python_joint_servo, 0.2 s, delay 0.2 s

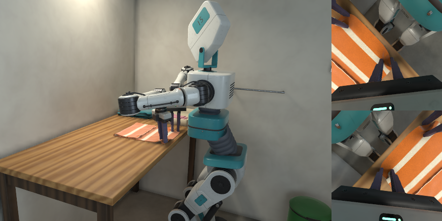R joints 100 38 -109 136 -90 68 -29, 266 -95 817, -8 12 -99, 82 58 0, 26. L joints 80 42 -90 138 -95 84 -30, 262 105 817, -8 -11 -99, -82 58 0, 26. Torso joints 286. Base. Camera -223 1320 1290, 36 -91 -23, -93 -37 4
right.servo_j([1.741, 0.658, -1.896, 2.370, -1.566, 1.195, -0.510])
right.gripper.move(0.026)
left.servo_j([1.405, 0.741, -1.566, 2.401, -1.664, 1.467, -0.529])
left.gripper.move(0.026)
torso.move(0.286)
base.move(0.000, 0.000, 0.000)

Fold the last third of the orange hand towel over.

right.servo_j([1.734, 0.645, -1.894, 2.345, -1.559, 1.195, -0.521])
right.gripper.move(0.019)
left.servo_j([1.402, 0.731, -1.568, 2.379, -1.666, 1.466, -0.542])
left.gripper.move(0.019)
